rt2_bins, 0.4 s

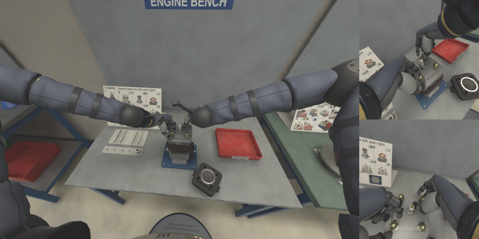R 534 16 265, 10 39 -91, 97 -26 0, 13, tips 15 27 124, 15 66 125, 6 43 75, -10 40 66, -22 39 60. L 466 70 263, -14 -39 -91, -94 34 0, 13, tips 15 -27 124, 15 -66 125, 6 -44 74, -10 -40 66, -21 -39 60. Base. Head 5 46. Camera 130 7 705, 70 6 -72, 8 -100 0

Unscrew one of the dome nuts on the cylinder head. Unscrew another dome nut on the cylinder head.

0 128 128 128 128 128 128 221 128 128 128 128 128 128 128 128 128 128 128 128 128 128 128 128 128 128 128 128 128 239 128 125 128 128 131 128 128 128 128 128 128 128 128 128 128 128 128 128 128 128
